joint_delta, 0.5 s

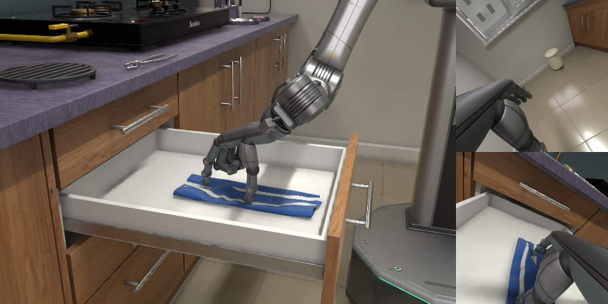R joints 9 21 94 -25 -107 102, 506 -548 593, 10 -15 -98, -31 -94 12, 63, tips 18 1 148, 18 111 150, 7 52 88, -11 48 79, -25 47 71. L joints 45 19 103 16 -109 16, 729 266 913, 0 0 -100, -100 0 0, 114, tips 18 13 147, 25 -124 148, 5 -125 149, -15 -125 145, -33 -123 122. Torso joints 624. Camera 1328 -280 998, -89 -29 -35, -31 95 1

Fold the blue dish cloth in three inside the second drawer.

R486523510567535492501t500499500i500500500m500500500r500500500l500500500 L500499499499500500500
